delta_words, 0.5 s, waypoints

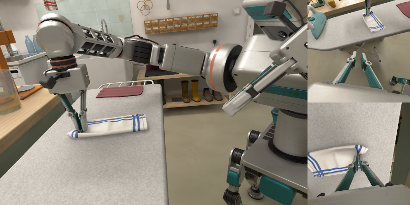R -248 279 508, 0 100 -1, -99 0 -12, 6. L 148 183 362, -73 69 5, 34 29 89, 17. Camera 1176, -4 40 91, 100 10 0

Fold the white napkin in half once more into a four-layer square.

R right 3 down 6 tipaway 0 close 3 L down 1
